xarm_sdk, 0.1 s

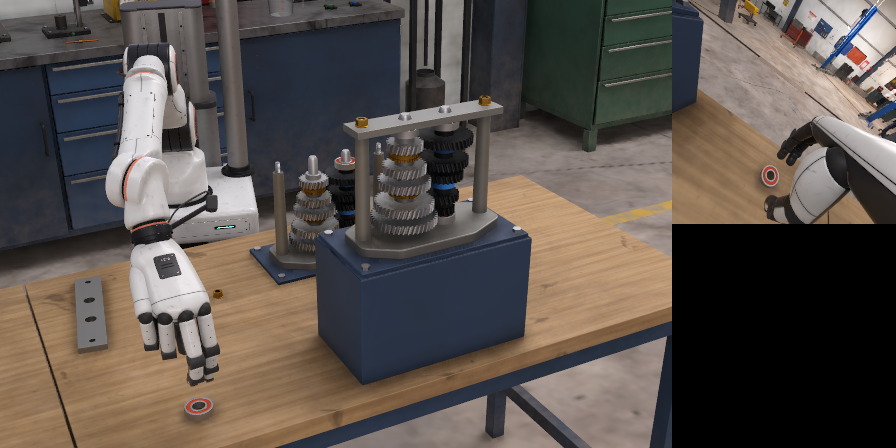R 872 31 889, -2 0 -100, 96 29 -2, 64, tips 22 24 176, 34 109 178, 9 109 178, -14 57 93, -30 55 84. Base. Camera 2081 89 1676, -90 13 -43, 16 99 -2
arm.set_servo_cartesian([871.5, 30.9, 889.0, -178.8, -0.4, 106.6])
arm.set_gripper_position(400)
arm.move_thumb(21.7, 23.5, 176.5)
arm.move_index(33.7, 108.8, 178.4)
arm.move_middle(8.8, 109.0, 178.1)
arm.move_ring(-13.9, 57.0, 93.4)
arm.move_little(-30.5, 55.5, 84.2)
base.move(0.0, 0.0, 0.0)

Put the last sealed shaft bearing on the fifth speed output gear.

arm.set_servo_cartesian([889.9, 34.6, 859.6, -179.8, -0.1, 106.6])
arm.set_gripper_position(401)
arm.move_thumb(21.8, 22.7, 176.5)
arm.move_middle(8.8, 109.4, 178.0)
arm.move_ring(-13.9, 56.3, 93.7)
arm.move_little(-30.5, 55.9, 83.8)
base.move(0.0, -0.1, 0.0)
